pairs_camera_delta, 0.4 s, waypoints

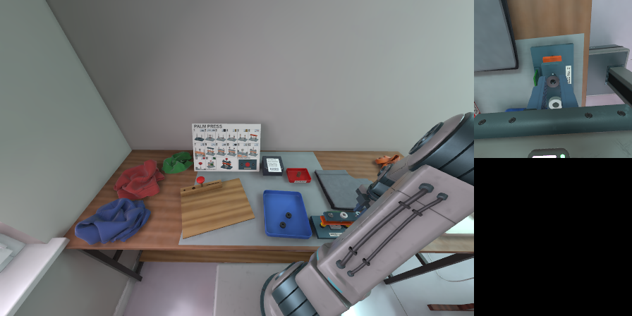R 508 227 657, 0 74 67, -1 67 -74, 19. Base. Head 0 42. Camera 1554, 0 -74 -67

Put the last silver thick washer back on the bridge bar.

position x=+0 y=+6 z=+5 rotation rx=+0.0 ry=-0.1 rz=+0.0 grip=-19 | base forward=+0 left=+0 turn_left=+0.0
